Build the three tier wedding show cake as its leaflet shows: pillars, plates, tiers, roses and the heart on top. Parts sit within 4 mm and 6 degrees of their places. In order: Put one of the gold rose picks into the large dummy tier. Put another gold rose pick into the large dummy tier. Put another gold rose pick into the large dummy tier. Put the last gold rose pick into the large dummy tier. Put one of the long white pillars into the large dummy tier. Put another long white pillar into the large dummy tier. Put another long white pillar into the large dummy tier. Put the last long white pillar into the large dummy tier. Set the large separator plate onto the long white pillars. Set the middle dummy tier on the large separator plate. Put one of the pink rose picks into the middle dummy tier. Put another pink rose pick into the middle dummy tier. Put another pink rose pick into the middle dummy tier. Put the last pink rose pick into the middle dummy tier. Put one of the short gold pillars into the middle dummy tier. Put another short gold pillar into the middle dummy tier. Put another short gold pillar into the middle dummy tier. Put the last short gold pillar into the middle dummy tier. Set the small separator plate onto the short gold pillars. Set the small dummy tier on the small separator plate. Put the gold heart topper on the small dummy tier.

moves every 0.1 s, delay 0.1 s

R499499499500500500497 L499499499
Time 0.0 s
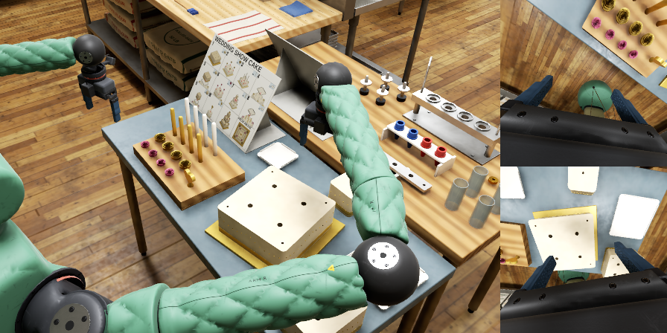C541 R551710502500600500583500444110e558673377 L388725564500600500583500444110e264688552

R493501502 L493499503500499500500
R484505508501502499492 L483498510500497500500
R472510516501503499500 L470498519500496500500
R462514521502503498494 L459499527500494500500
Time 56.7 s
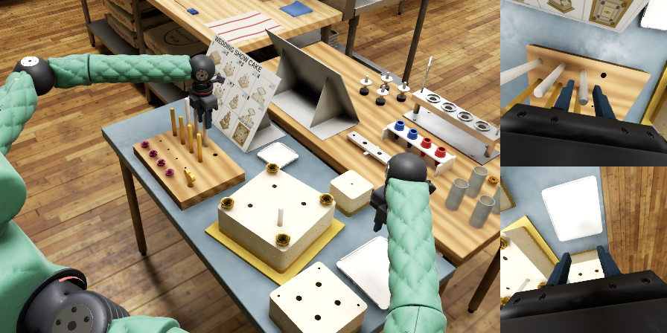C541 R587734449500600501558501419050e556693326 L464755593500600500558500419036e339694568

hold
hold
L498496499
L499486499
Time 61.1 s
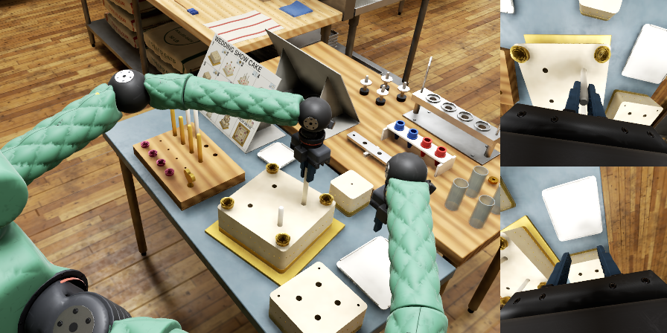C541 R587734449500600501558501419050e556693326 L543738504501600500558500419014e418683531

L499533499e510524496
L498524499e508520496
L498516500e509515495
L498507500
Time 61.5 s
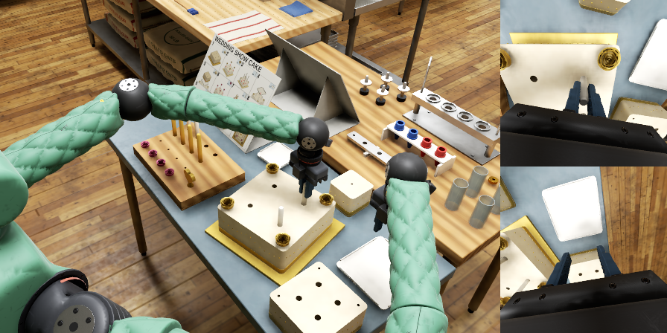C541 R587734449500600501558501419050e556693326 L543752504500600500558500419014e418690532

hold
hold
hold
L499499500500500500522
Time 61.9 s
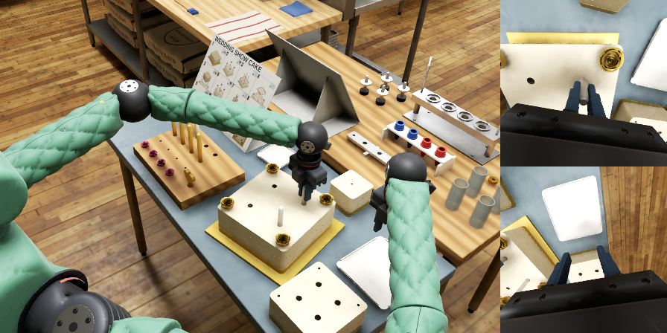C541 R587734449500600501558501419050e556693326 L543754504501600500558500419014e418691533

hold
hold
hold
L498496499
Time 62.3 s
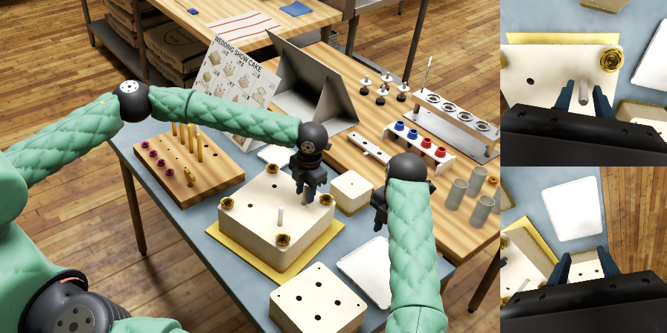C541 R587734449500600501558501419050e556693326 L543755504501600500558500419036e418691533

L498485499
L498473501
L495459505
L488455511e496482500
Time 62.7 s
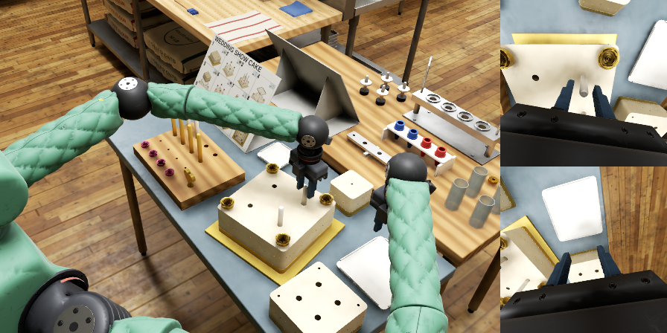C541 R587734449500600501558501419050e556693326 L543748505501600501558500419036e418688533

L477464524e485485510
L467481537e477494519
L461493544e470504525
L461497543e469505524
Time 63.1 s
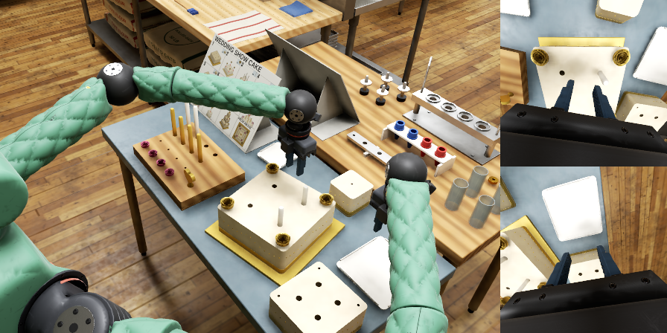C541 R587734449500600501558501419050e556693327 L531736518501600501558500419036e405681542

L461498543e470505522
L461496543e468505521
L461497542e470506519
L460496544e469505518
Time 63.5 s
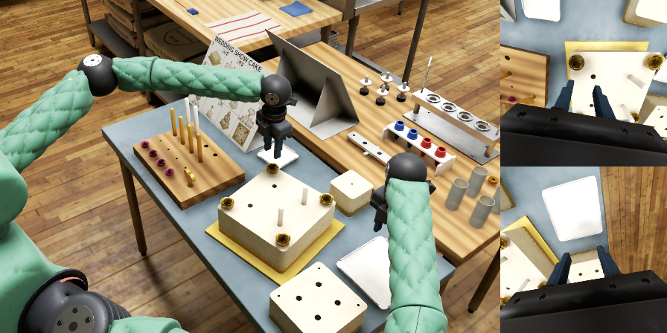C541 R587734449500600501558501419050e556693326 L517735534501600500558500419036e393681550

L461497544e470506516
L460497544499500501500e469507515
L461497543e470507513
L460497544e470505512
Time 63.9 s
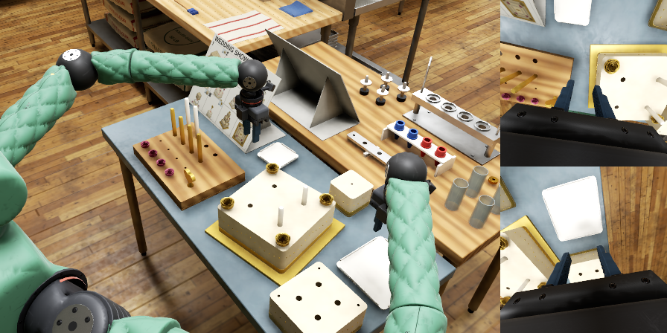C541 R587734449500600501558501419050e556693326 L502735552500600500558499419036e376682558

L461497542e472504510
L461496544e471504509
L461496544
L461497543
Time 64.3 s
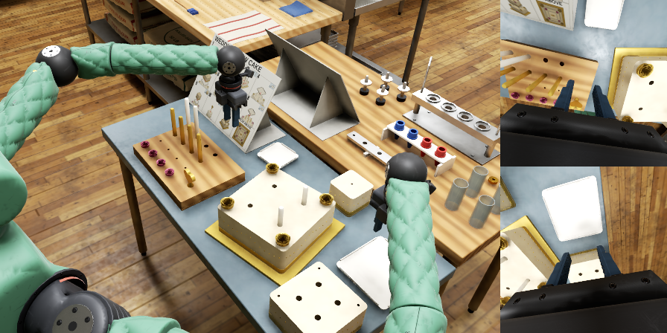C541 R587734449500600501558501419050e556693326 L486734570500600500558499419036e360682563

L461497543e474505506
L461497543
L461496543
L462499542
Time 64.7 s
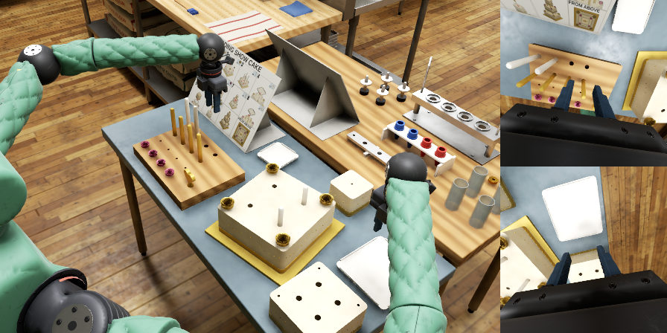C541 R587734449500600501558501419050e556693326 L470733588500600499558499419036e346683566

L464504541e483507503
L466511537e486509503
L477517524e493511502
L489521510
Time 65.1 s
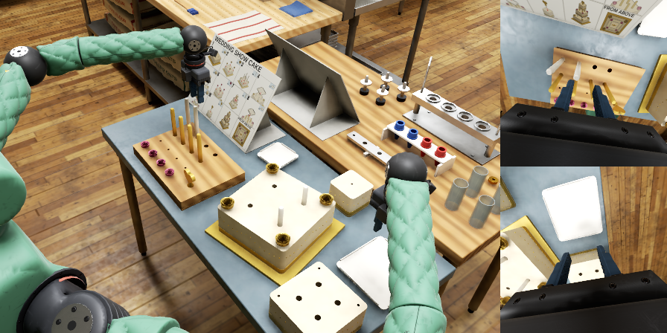C541 R587734449500600501558501419050e556693326 L456738604500600499558499419036e334686568

L497514503
L499504500
hold
hold
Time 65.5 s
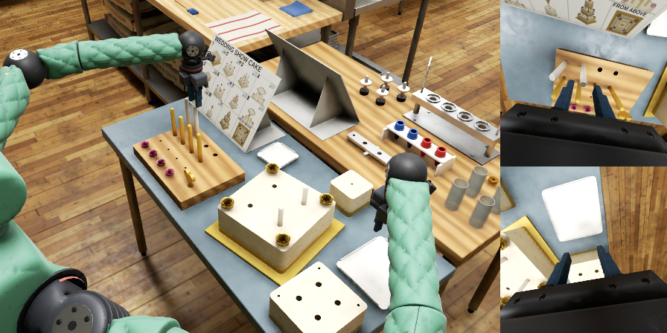C541 R587734449500600501558501419050e556693326 L455742605500600500558500419036e333688568

L498508500
L498518500
L498526500500499500500
L499525500
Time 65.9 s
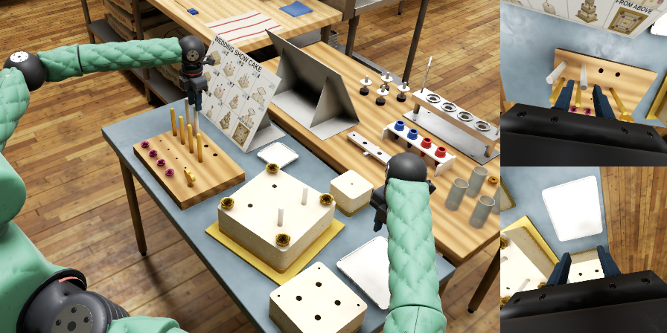C541 R587734449500600501558501419050e556693326 L455747605500600500558500419036e333690568

L499521499e509512501
L498515499e507507500
L498506499e508504500
Le508506500
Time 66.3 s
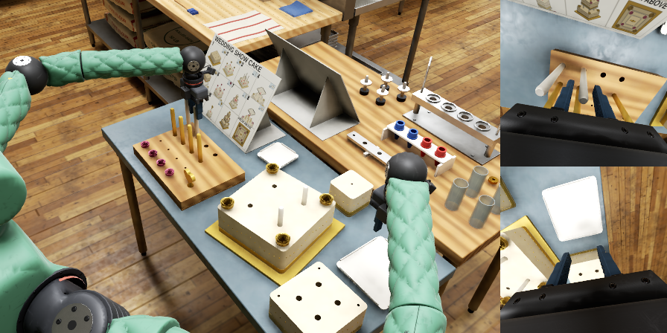C541 R587734449500600501558501419050e556693326 L455755605500600500559500419036e333694569

hold
L499499500500500500464
hold
hold
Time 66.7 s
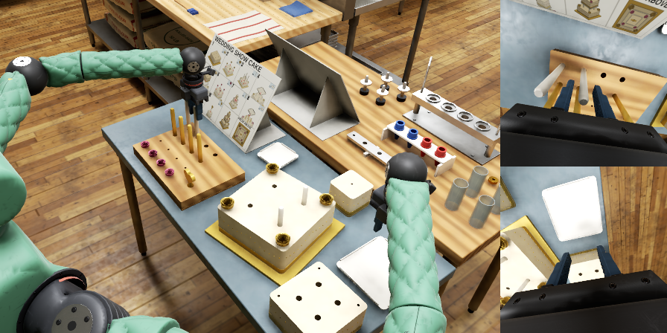C541 R587734449500600501558501419050e556693326 L455755605500600500559500419036e333694569

hold
hold
hold
L498492500
L498481500
